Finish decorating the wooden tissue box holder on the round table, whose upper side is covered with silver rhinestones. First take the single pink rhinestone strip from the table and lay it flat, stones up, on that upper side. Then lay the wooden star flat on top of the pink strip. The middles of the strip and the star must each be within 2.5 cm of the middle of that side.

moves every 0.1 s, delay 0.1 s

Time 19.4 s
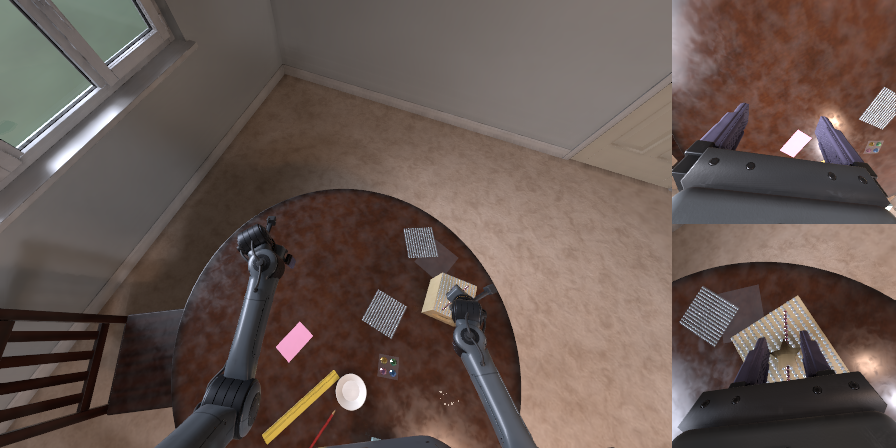C566 R610733284538584538570500429044e589646183 L449709305507600504595494471094e447653215

hold
hold
hold
hold
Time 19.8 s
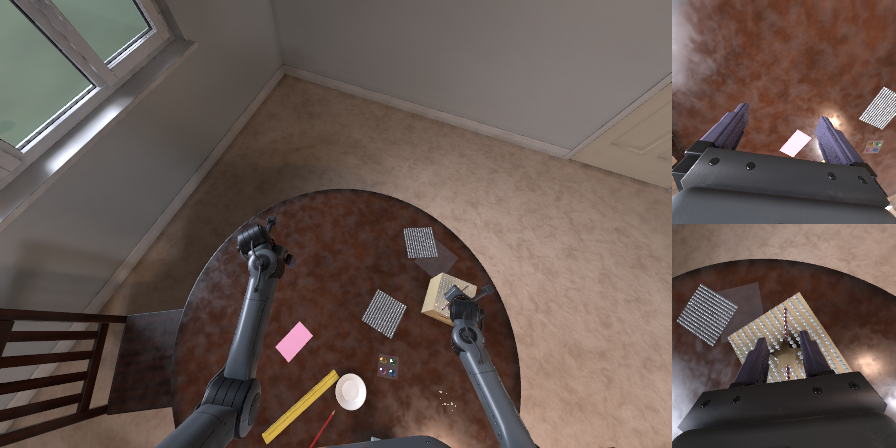C566 R609734284538584538571500429044e588647184 L449709305508600504595494471094e447653215

hold
R500501499
hold
hold
R500501499500500500518
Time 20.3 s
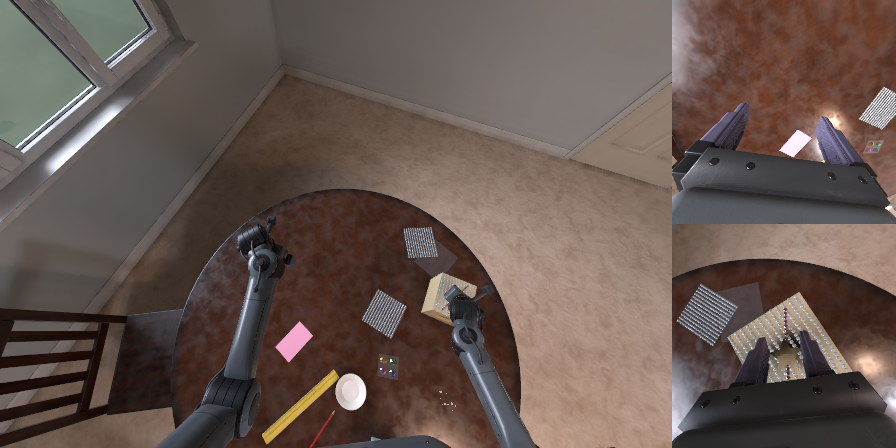C566 R609734284538584538571500429044e588647184 L449709305508600504595494471094e447653215

hold
hold
hold
hold
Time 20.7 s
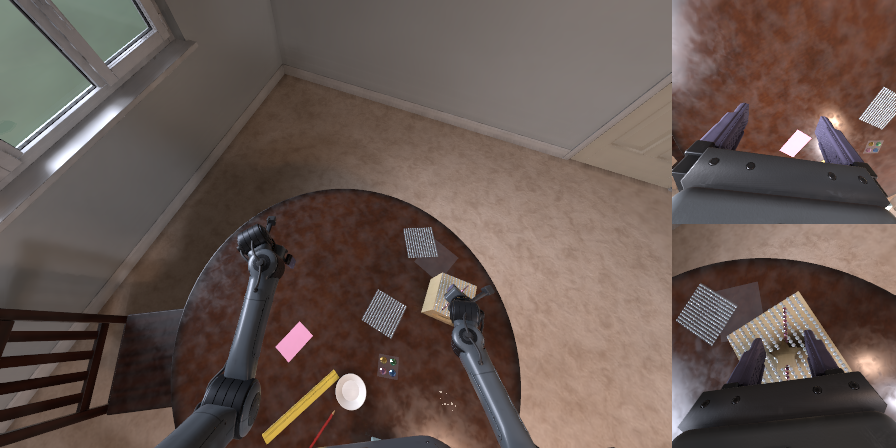C566 R609735284538584538571500429062e588647183 L449709305508600504595494471094e447653215

hold
R499494498
R496483496
R489474489499500501512
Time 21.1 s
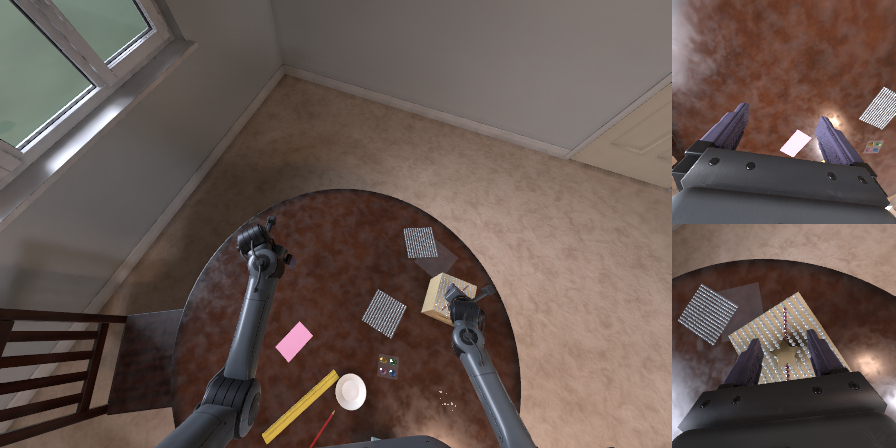C566 R609732283538584538571500429062e589646183 L449709305508600504595494471094e447653215

R481469481e501490476
R475469475499500501525e500488474
R471473472498500502500e502487477
R474479475498500501526e503489482
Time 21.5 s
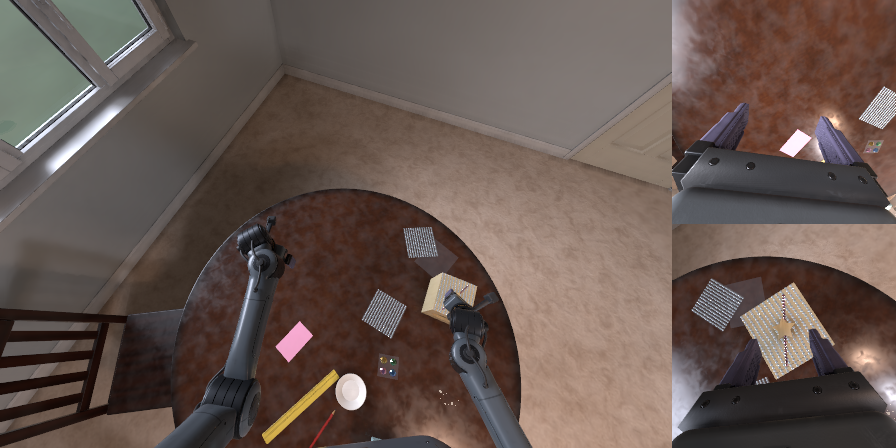C566 R600719274536586537571500429075e590642173 L449709305508600504595494471094e447653215

R480485480499500501500
R487491488
R495496495
hold
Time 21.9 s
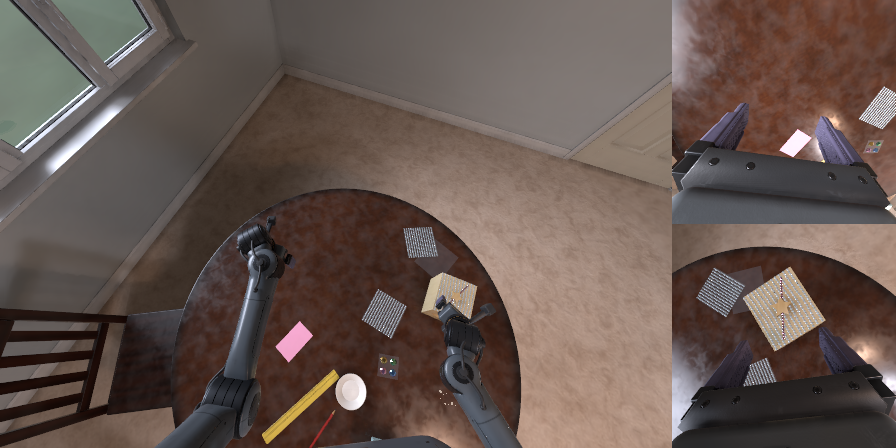C566 R592713267535587536571501429093e591638167 L449709305508600504595494471094e447652215

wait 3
R500500501
hold
hold
R500500500
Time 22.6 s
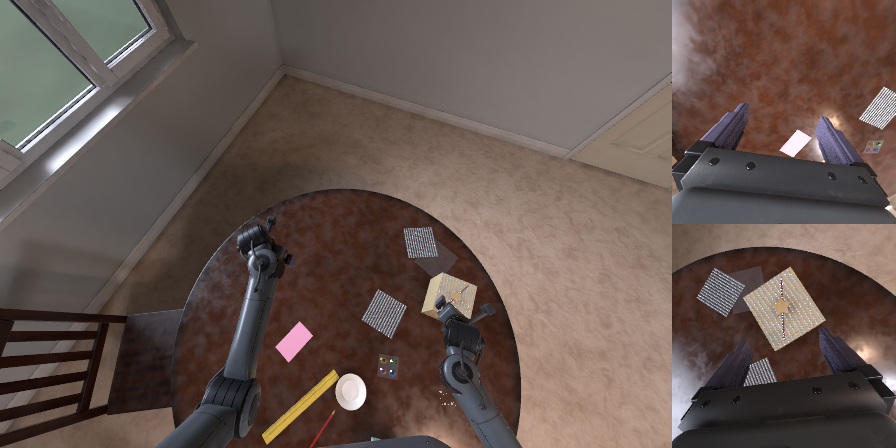C566 R593713267535587536571500429093e591638167 L449709305508600504595494471094e447653215

hold
hold
hold
hold
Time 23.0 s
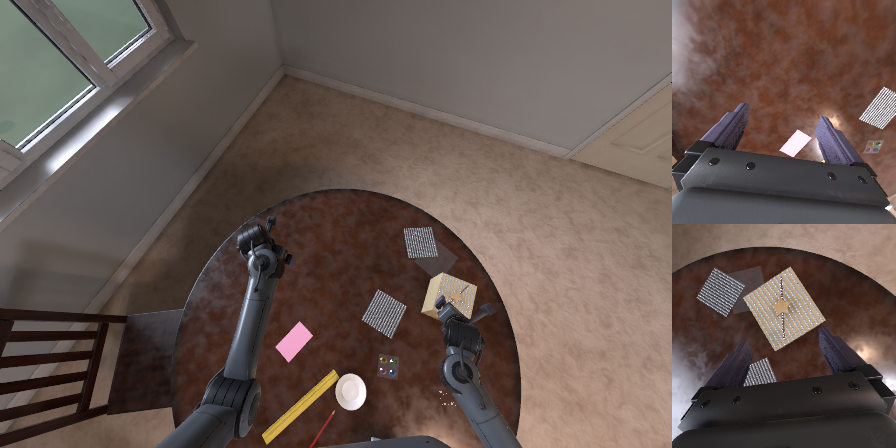C566 R593713267535587536571500429093e591638167 L449709305508600504595494471094e447653215

hold
hold
hold
hold
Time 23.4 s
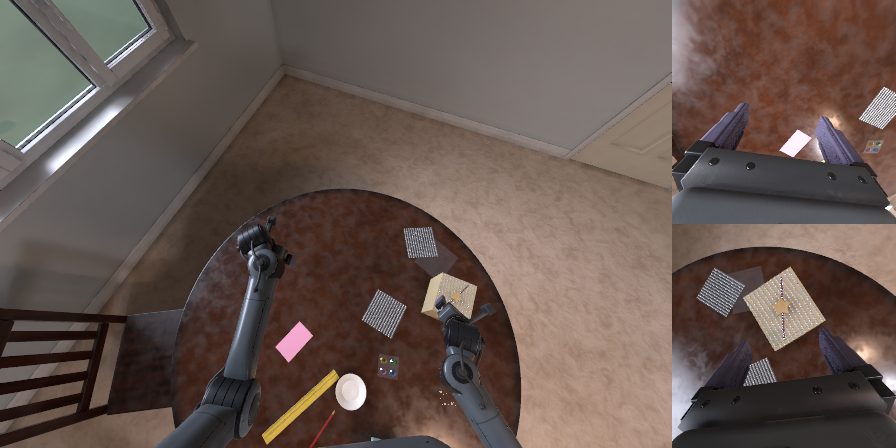C566 R593713267535587536571500429093e591638167 L449709305508600504595494471094e447653215

done
